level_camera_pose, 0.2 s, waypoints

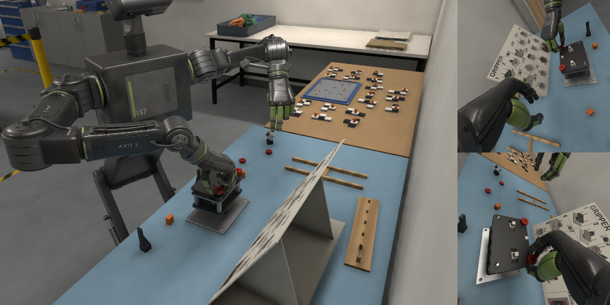R -38 540 751, 0 100 0, 89 0 45, 17, tips 14 30 124, 25 61 125, 6 63 125, -10 40 62, -21 39 56. L 134 457 972, 1 100 -1, -2 1 100, 30, tips 16 -24 124, 23 -69 126, 6 -69 126, -9 -40 66, -21 -39 60. Base. Camera 673, -1 50 87, 100 2 0
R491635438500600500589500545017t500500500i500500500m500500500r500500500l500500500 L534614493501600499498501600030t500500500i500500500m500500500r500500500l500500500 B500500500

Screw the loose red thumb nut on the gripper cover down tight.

R490635438500600500599500516002t502512497i498492497m500493497r500500497l501500498 L534615493501600499498501600029t500499500r500501499l500500499
